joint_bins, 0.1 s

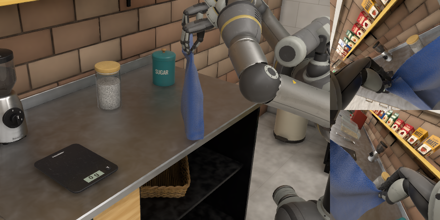R joints 2 115 71 116 90 -81 51, 613 -259 725, 21 0 -98, 98 -2 21, 0, tips 12 29 104, 18 39 105, 3 39 106, -10 38 103, -24 40 92. L joints 144 16 -65 100 68 -102 68, 639 -51 727, 20 -3 -98, -96 17 -20, 0, tips 13 -30 104, 18 -41 105, 3 -39 105, -11 -39 102, -24 -40 92. Torso joints 125. Camera 794 1092 1093, -6 -89 -45, -100 7 1

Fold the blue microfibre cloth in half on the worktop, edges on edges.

128 128 128 128 128 128 128 0 128 128 128 128 128 128 128 128 128 128 128 128 128 128 128 128 128 128 128 128 128 128 0 128 128 128 128 128 128 128 128 128 128 128 128 128 128 128 128
